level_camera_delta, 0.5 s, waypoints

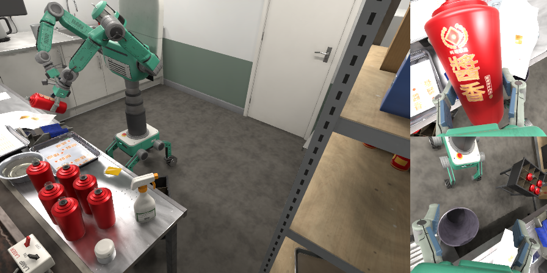R -924 734 1548, 45 89 -11, 34 -28 -90, 116. L -814 682 1198, -57 79 -23, -57 -18 80, 75. Base. Camera 1622, 4 57 82, 100 -7 0

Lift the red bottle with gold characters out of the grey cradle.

R522445464499539457500 L500492567485537544491 B500500500
